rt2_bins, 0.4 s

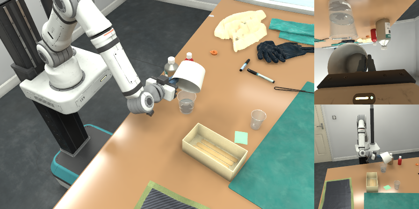R 555 117 150, 7 96 -29, -100 8 2, 6. Camera 909 -560 832, -37 57 -73, 87 49 -7

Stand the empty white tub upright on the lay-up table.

0 120 94 134 84 127 124 255
